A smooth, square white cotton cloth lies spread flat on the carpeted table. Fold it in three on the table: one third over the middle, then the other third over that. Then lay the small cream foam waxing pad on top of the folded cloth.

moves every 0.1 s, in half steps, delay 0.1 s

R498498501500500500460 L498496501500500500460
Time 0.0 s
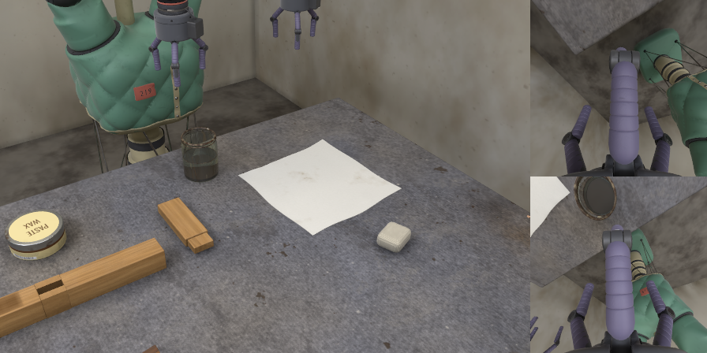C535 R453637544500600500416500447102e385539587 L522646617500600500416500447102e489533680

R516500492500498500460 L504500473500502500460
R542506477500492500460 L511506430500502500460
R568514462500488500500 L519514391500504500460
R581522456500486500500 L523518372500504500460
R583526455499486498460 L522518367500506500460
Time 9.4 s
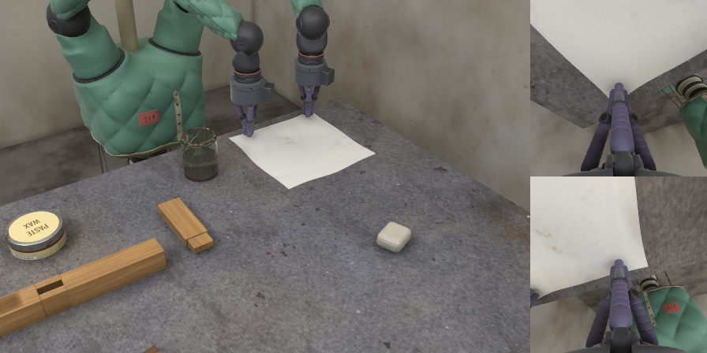C535 R490683562500600500428500430002e418579587 L530683586499600500409499460002e501571652

hold
hold
R489480502507472496540 L494478509506500508540
R482464505514442493540 L491462516512500518540
R474456505521420488540 L490456521517500525540
R473466506523414487540 L487464521519500528540
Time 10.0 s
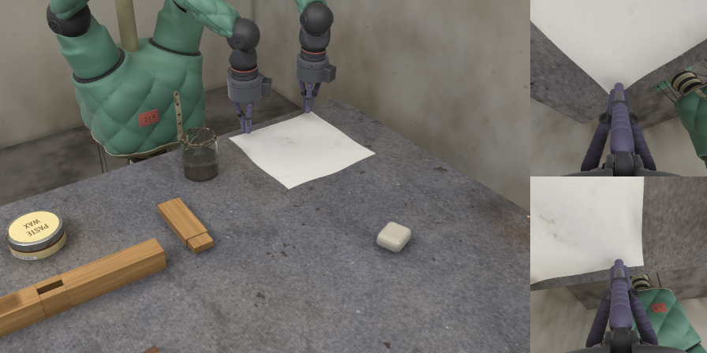C535 R488679562502600507449507414002e415576586 L529679588491599505409494459003e501571652

R474476505523414487540 L488474522520500530540
R476484507521418488540 L487484521519500528540
R482492505516442492533 L491490516513500520527
hold
R494496502504490499500
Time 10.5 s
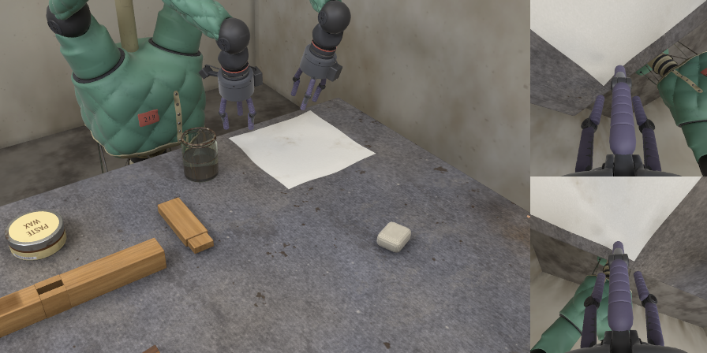C535 R484676563502598521497521402057e412576583 L527676592475595516411483458055e504575649

hold
R498496501
hold
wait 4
R499498498
hold
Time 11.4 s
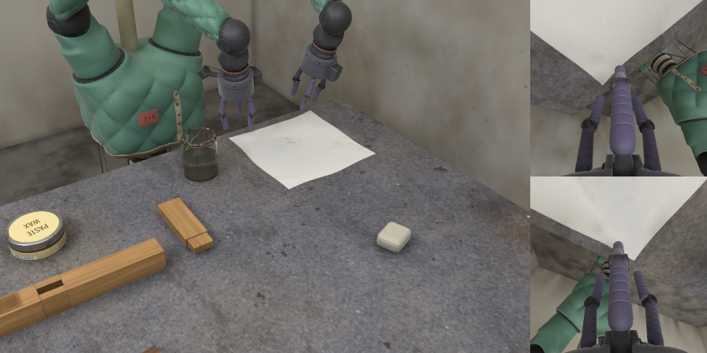C535 R484676563501597523499523403057e412577583 L527676592474595517411483458055e504575649

hold
hold
R497496502
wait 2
R497520502 L497520502
R498542504 L497542502
R498552504 L497550502
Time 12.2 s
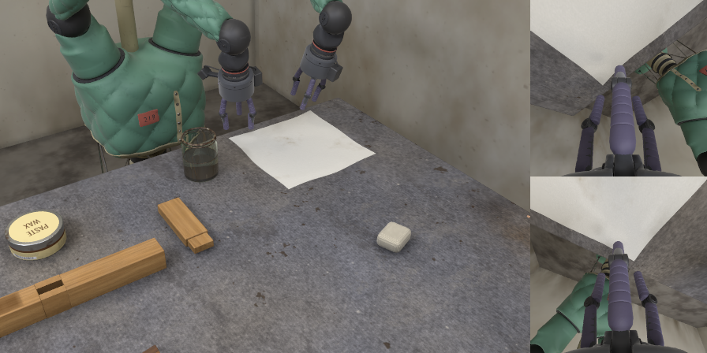C535 R484677563502597523499523403057e412577583 L527676592474595517411483458055e504576649

R498542501 L498540501
L498522501
R496508501
hold
hold
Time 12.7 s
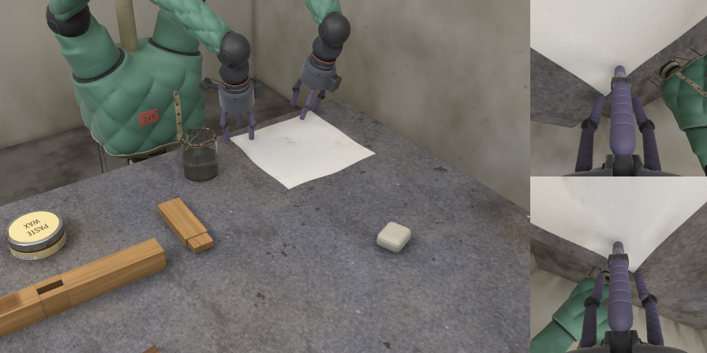C535 R485684563502597522499522403057e414581581 L527683592474595516411483458055e506579647

R504508495501500502460 L496508491501500502460
R512508489501500502460 L496510479501500502460
R519510485500500500460 L494512470501500502460
R522512483 L496514464
R516514487500500500460 L494514470
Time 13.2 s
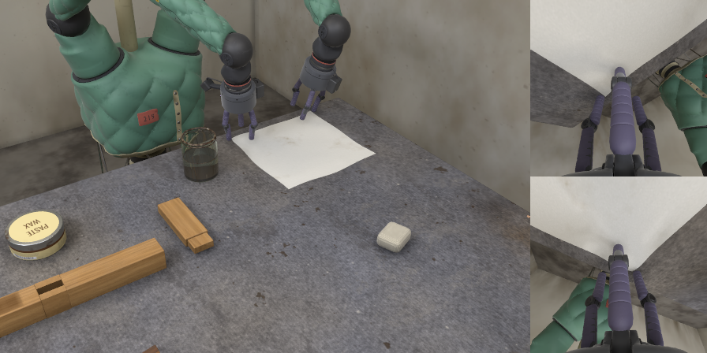C535 R486684562502598522498522402040e417583581 L527684590475595518411485457051e506581644

R503512498503500501470 L492514481497502502490
R494510502 L492512496497502502490
L496512498496502501490
R494510502 L496512498497502502490
L496512498497502502490
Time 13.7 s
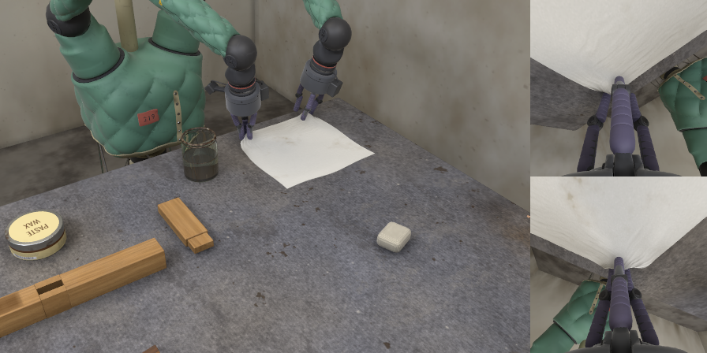C535 R489685560503598522499522402007e417584580 L527684587474595518411484457036e506582643

L493512497498500501490
L493512497498500501490
L493512497498502501490
L494512499498502501490
L494512499498502501490
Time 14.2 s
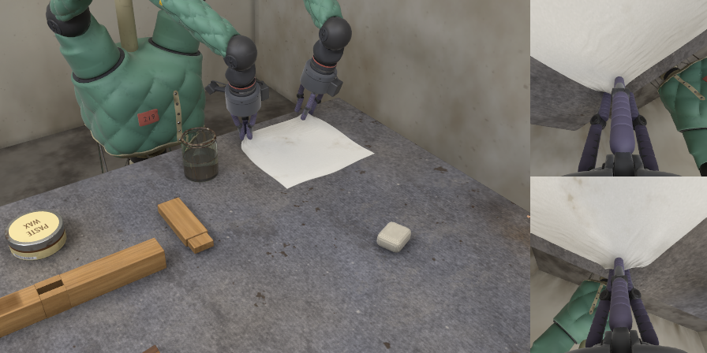C535 R489685560503598522499522402007e417584580 L527684587474595517411483458021e506582643

L495510503500500500490
R492508503 L495510503501500502490
L495510503501500502490
hold
L494512506502500499493
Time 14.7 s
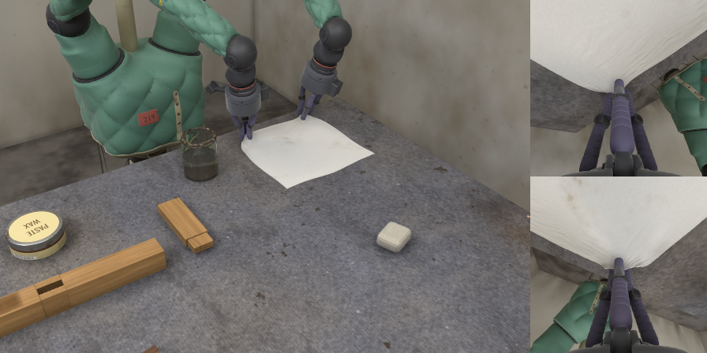C535 R489685560503597522499522402007e417584580 L527684586474595516411482458013e506582643

L494512506502500499494
L494512506503500501494
hold
hold
L496510508504500499495
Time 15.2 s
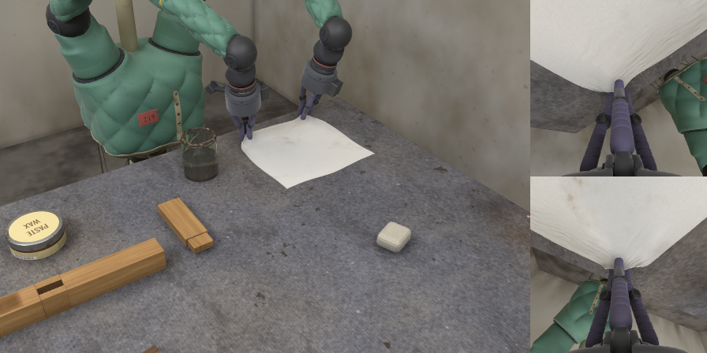C535 R489685560503597522499522402007e417584580 L527684586473595515411482458010e506582643

hold
hold
hold
hold
L497510507
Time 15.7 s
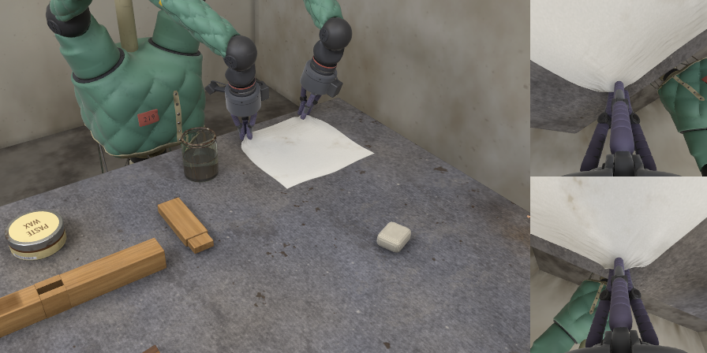C535 R489685560503597522499522402007e417584580 L527684586473595516411482458006e506582643

hold
hold
R492482506501502504500 L497484509503498498490
R491456508501508504500 L494458513505492497500
R489436512503526508500 L491438516508470494500
R490430514505542511500 L487432513512448492500
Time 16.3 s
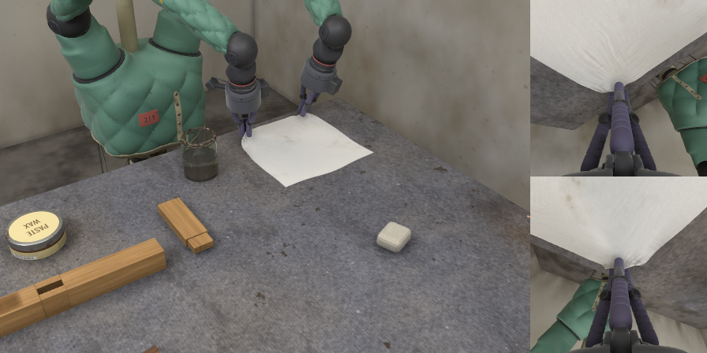C535 R488680561502597523493523403006e416581582 L526680587474595516413484453005e505579645

R494446509509552513500 L489446505514428493500
R502462499513556513500 L497462495516416494500
R507476488516560513500 L506476487517410496500
R509484482517564515500 L509482482518408498500
R514488474517572518500 L513488477522410500500
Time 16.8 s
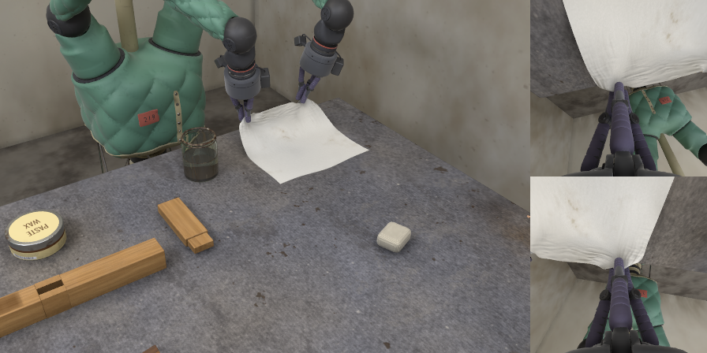C535 R489672562503596529457528414006e415580582 L526672587470595511449493414004e504575648

R516492470518580519500 L517490472524410503500
R517496467517586522500 L519494468528410506500
R519498468518588524500 L521498467531412506500
R519502468518588527500 L518502466533414507500
R518506466517586529500 L520506465534414504500
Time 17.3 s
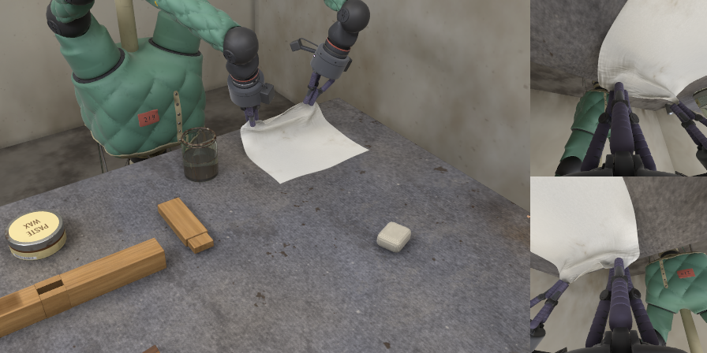C535 R493672555509592538413526458006e417586577 L530672580461592506512512401004e507581644

R520508465517584532500 L520510465537416502500
R518512466517578532500 L521510467537420502500
R512508475511556524500 L514508478527444501500
L508502490
R496496498501510504500
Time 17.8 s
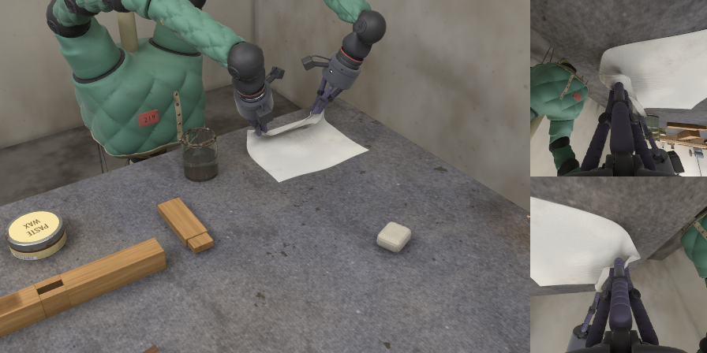C535 R498674548512590543401507513005e421597573 L534674573455589505560534427004e510592637

L499496503501498497500
hold
hold
hold
R497504492501506502500 L507504488506494498500
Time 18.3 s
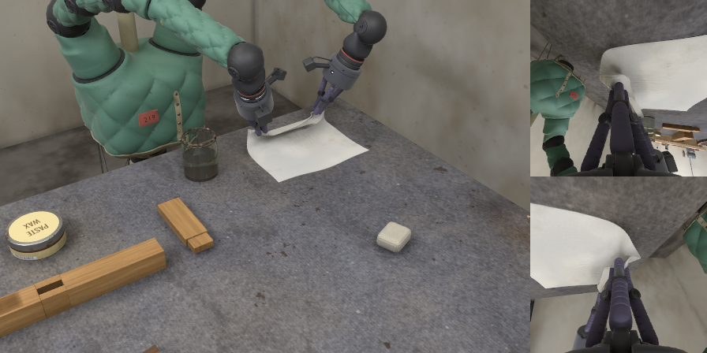C535 R498674548512590543401506515005e421597573 L534674573455589505561535429004e511593637

R501510483503512505500 L516510473512488499500
R506520472504512507500 L522520461514488500500
R509524467504508507500 L525526462
R508526473504504507500 L518526469502496496500
R508524480505500504500 L513524479494498494500
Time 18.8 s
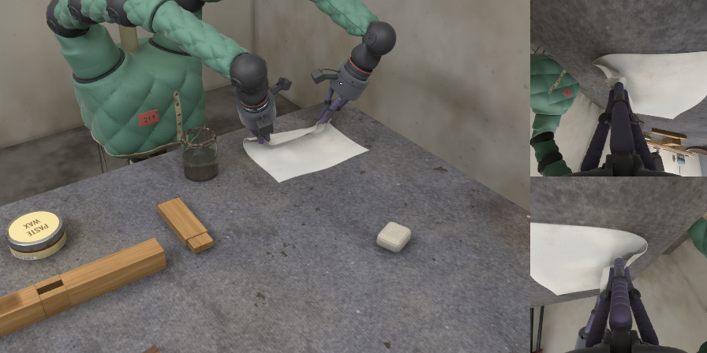C535 R500678544512589544402502522005e424604571 L539678566454589508566540436004e511605629

R502516489 L507514488493498493500
hold
hold
hold
L497498502
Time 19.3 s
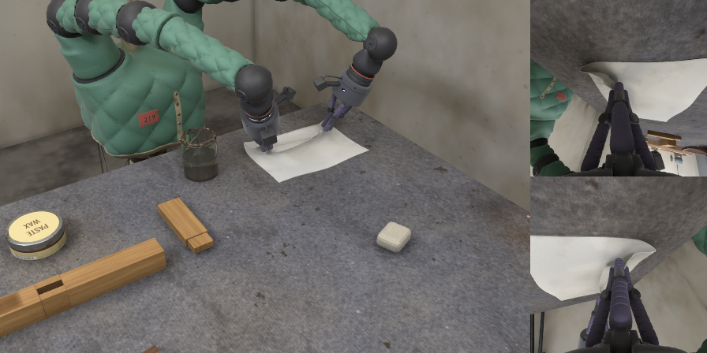C535 R501681541511588546402500522005e428615570 L540681564457590505567536435004e511608628

hold
R495496503500500500539 L497498502500500500540
R495496503 L497496502500500500540
L498496504500500500540
L498496504500500500540
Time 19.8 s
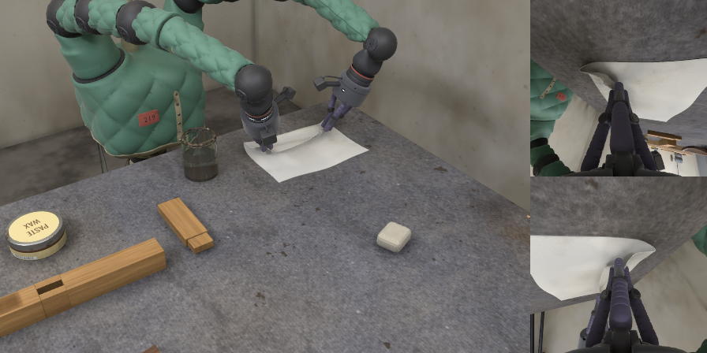C535 R501681541511588546402500522005e428615570 L540681564457590505567536435004e511609628

L497496502500500500540
L496496501500500500534
hold
hold
R496494501497500499500 L497494502499500496500
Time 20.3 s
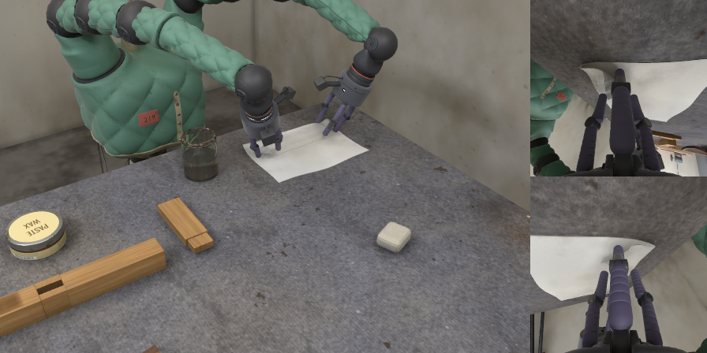C535 R501681541510588546402500522044e428615570 L540681564456590505567536435045e512609627

R496488498494500502500 L500488500500500493500
R494486492488500503500 L504486499498500487500
R492490488479500504500 L511490498498500482500
R490488485473500506500 L515488497496500476500
R491474482467500508500 L518474498496500469500
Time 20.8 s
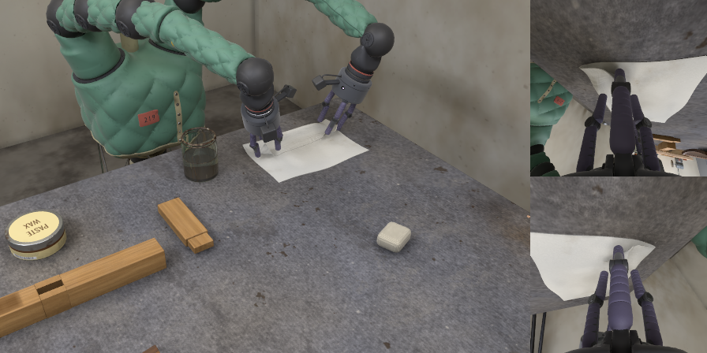C535 R501680539509592539402500522044e428612571 L542680563464593504570530435045e511605628

R494458480462500508500 L517456493496500464500
R499446481460500508500 L512444489494500463500
R507450481464504504500 L512450482492518467500
R512470475474512501500 L512470475489550476500
R514490471482518495500 L512492471486580483500
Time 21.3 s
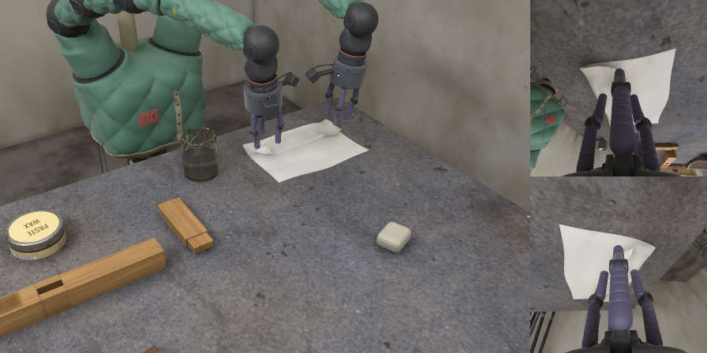C535 R501671535504599513403501523044e427599576 L546671561488599501571510430045e506592632

R517502467486522490500 L515502468485596488500
R517502467489522488500 L515502468483602489500
R515500468489522488500 L514500471483602489500
R515502468489522488500 L513502470485602488500
R515502468488522489500 L516502470485602488500
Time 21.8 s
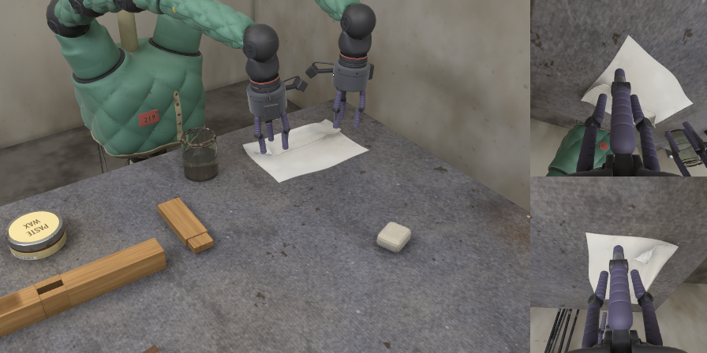C535 R505672528512599503408510538044e426598576 L550672554495600495508496400045e505593630

R516502466487522487500 L515504468485602488500
R516502466487522487500 L516502470483602489500
R515502468489522488500 L516502470483602489500
R515502468489522488500 L514504471483602489500
R517502467489522488500 L514504471483602489500
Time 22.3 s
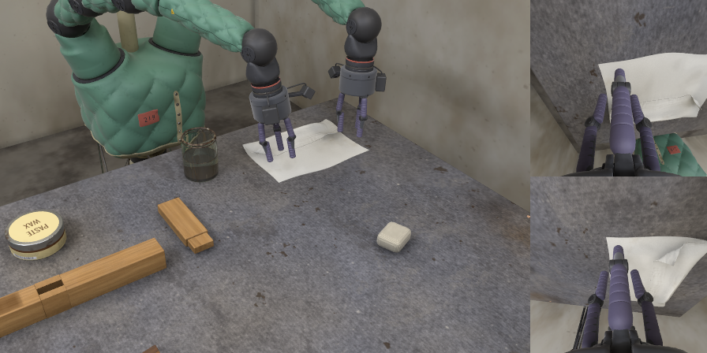C535 R509673521520598492417521551044e426598576 L554673547497599487437487423045e506598627

R517504467488522489500 L513502470483602489500
R514502474489518491500 L512500475486584490500
L504500485490552492500
hold
R496494501499502498500
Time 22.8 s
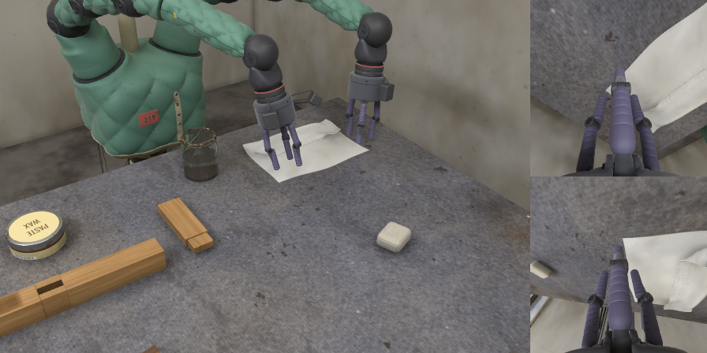C535 R513675515524595482425530559044e427600576 L557675542493598480404488474045e507607623

hold
hold
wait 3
L496496505
hold
hold
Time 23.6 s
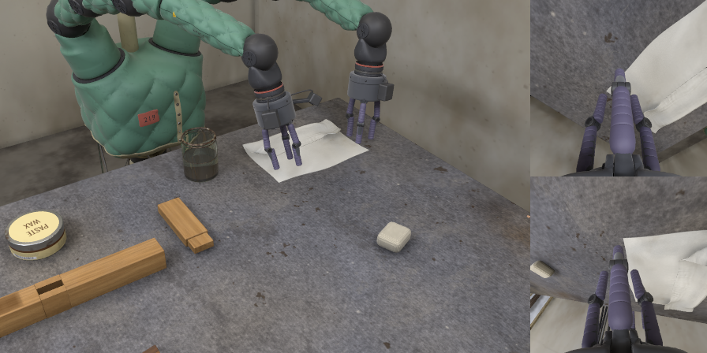C535 R513674515525595482426531560044e426600576 L557675542493598480404488475045e507607624

L495496503
hold
hold
R501488545506500508460 L495508503500500500516
R504482589513500516460 L496520505
R503484628517500522460 L494530506
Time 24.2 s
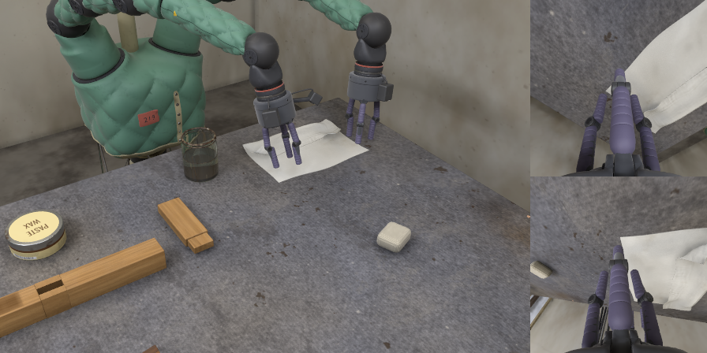C535 R513673521521597485425526561044e428598578 L556676542493598480404488475045e508607624

R492498640519500526500 L496530505
R477516635519500526500 L497528502
R460528620519500526464 L496526501
R448538588514500522500 L496524501
R443540552510500515500 L496520501
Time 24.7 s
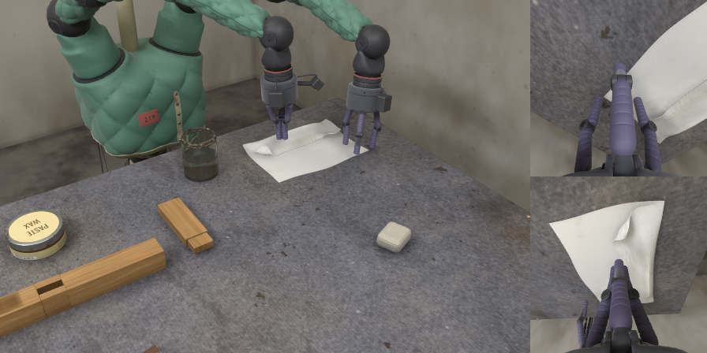C535 R509677547503600497422505563002e430592586 L557683542493598480404488475061e508609624

R451532513 L497512502
R461522485
R475510462503500501500
R478506452
R481504446
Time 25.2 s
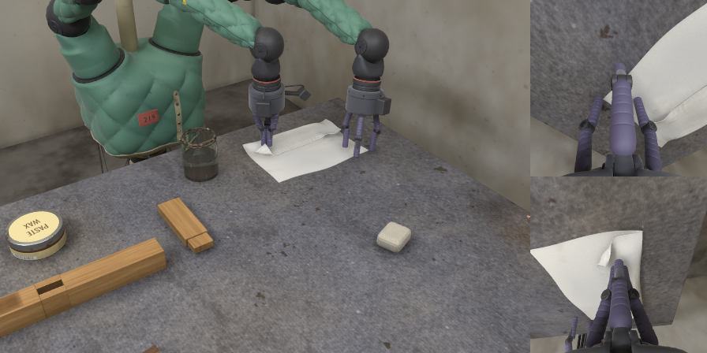C535 R501682545500600500422500563002e427592582 L557684542493598480404488475061e508609624

R482504445
R483504446
R484504451
R484498451496500498500
R485494452494500494500
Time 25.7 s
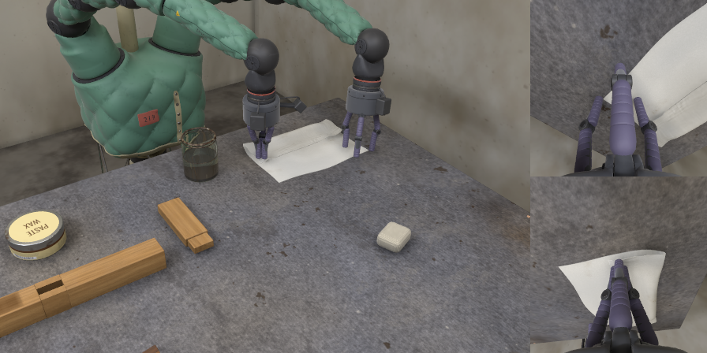C535 R498683534500600500422500563002e426596578 L557684542493598480404488475061e508609624

R492476452489500488500
R500460457489500483500
R502462470491500487500
hold
hold
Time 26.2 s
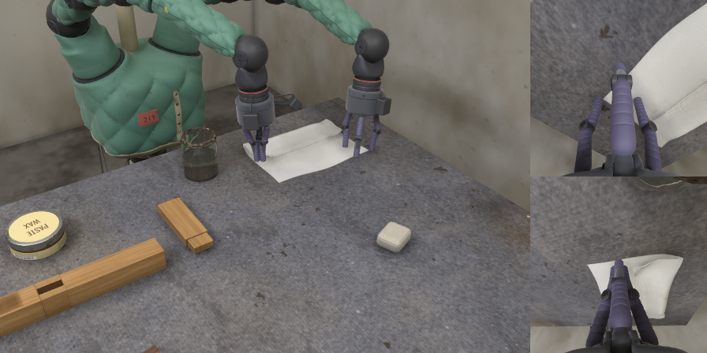C535 R498678525508599494422510562002e422594576 L557684542493598480404488475061e508609624

hold
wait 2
R530492480492500488540
R563490461484500479540
R581496448481500474540
R578508451482500476540
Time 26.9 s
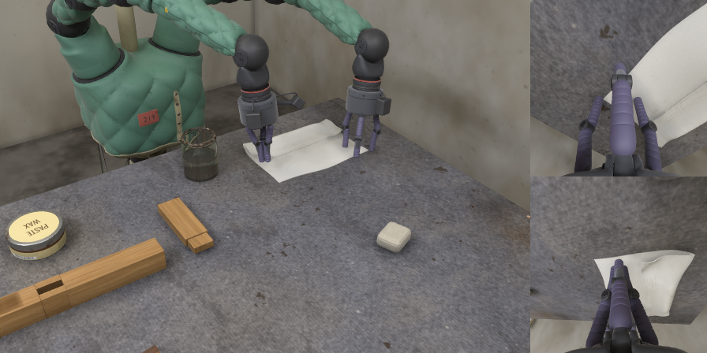C535 R504677521515598489424519562002e424598576 L557684542493598480404488475061e508609624

R552522466488500482540
R526530481492500488540
R507532496497500495529
R500528500
R497518502e504508492
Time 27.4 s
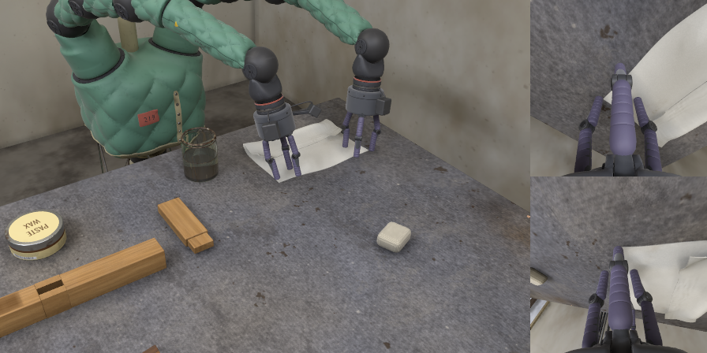C535 R513682515525595482426531560042e427604575 L557684542493598480404488474061e508609624

Re503504493
hold
hold
hold
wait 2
R497508517501500502460 L489506509500500500490
